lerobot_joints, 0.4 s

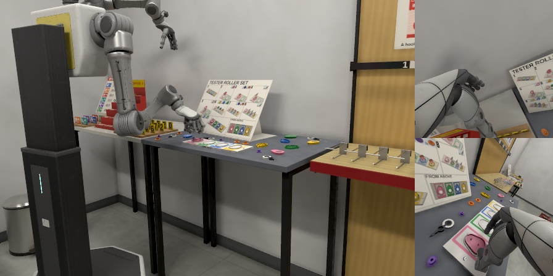R joints -7 9 -16 115 -33 -103 100, 428 -360 903, 21 -1 -98, 0 -100 1, 22, tips 15 24 122, 17 77 123, 7 47 80, -11 44 71. L joints 114 37 -89 78 -95 72 -112, 674 -40 1348, 0 0 -100, -100 0 0, 104, tips 9 10 133, 25 -112 135, 7 -113 135, -11 -113 131. Torso joints 893. Base. Camera -933 -1251 1196, 84 51 -19, 51 -86 -3
{"right_j1.pos": -7.4, "right_j2.pos": 8.8, "right_j3.pos": -15.9, "right_j4.pos": 115.1, "right_j5.pos": -33.4, "right_j6.pos": -102.7, "right_j7.pos": 100.4, "right_grip.pos": 21, "right_thumb_x.pos": 15.3, "right_thumb_y.pos": 24.0, "right_thumb_z.pos": 122.4, "right_index_x.pos": 17.1, "right_index_y.pos": 76.5, "right_index_z.pos": 123.4, "right_middle_x.pos": 6.9, "right_middle_y.pos": 46.9, "right_middle_z.pos": 79.7, "right_ring_x.pos": -10.8, "right_ring_y.pos": 43.5, "right_ring_z.pos": 71.3, "left_j1.pos": 114.5, "left_j2.pos": 36.7, "left_j3.pos": -89.3, "left_j4.pos": 77.8, "left_j5.pos": -94.7, "left_j6.pos": 71.8, "left_j7.pos": -112.1, "left_grip.pos": 100, "left_thumb_x.pos": 8.8, "left_thumb_y.pos": 9.9, "left_thumb_z.pos": 133.1, "left_index_x.pos": 24.9, "left_index_y.pos": -112.5, "left_index_z.pos": 134.8, "left_middle_x.pos": 6.5, "left_middle_y.pos": -112.5, "left_middle_z.pos": 135.3, "left_ring_x.pos": -11.4, "left_ring_y.pos": -113.3, "left_ring_z.pos": 131.3, "t1.pos": 892.5, "forward.pos": 0.0, "left.pos": 0.0, "turn_left.pos": 0.0}

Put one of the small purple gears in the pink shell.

{"right_j1.pos": -8.8, "right_j2.pos": 19.1, "right_j3.pos": -20.7, "right_j4.pos": 120.2, "right_j5.pos": -21.7, "right_j6.pos": -91.5, "right_j7.pos": 86.1, "right_grip.pos": 12, "right_thumb_x.pos": 15.8, "right_thumb_y.pos": 28.9, "right_thumb_z.pos": 121.7, "right_index_x.pos": 17.9, "right_index_y.pos": 69.8, "right_index_z.pos": 122.2, "right_middle_x.pos": 6.9, "right_middle_y.pos": 46.5, "right_middle_z.pos": 79.1, "right_ring_x.pos": -10.8, "right_ring_y.pos": 43.0, "right_ring_z.pos": 70.9, "left_j1.pos": 114.5, "left_j2.pos": 36.8, "left_j3.pos": -89.3, "left_j4.pos": 77.8, "left_j5.pos": -94.6, "left_j6.pos": 71.9, "left_j7.pos": -112.2, "left_grip.pos": 100, "left_thumb_x.pos": 8.8, "left_thumb_y.pos": 9.9, "left_thumb_z.pos": 133.1, "left_index_x.pos": 24.9, "left_index_y.pos": -112.5, "left_index_z.pos": 134.8, "left_middle_x.pos": 6.5, "left_middle_y.pos": -112.5, "left_middle_z.pos": 135.3, "left_ring_x.pos": -11.4, "left_ring_y.pos": -113.3, "left_ring_z.pos": 131.3, "t1.pos": 891.8, "forward.pos": 0.0, "left.pos": 0.0, "turn_left.pos": 0.0}
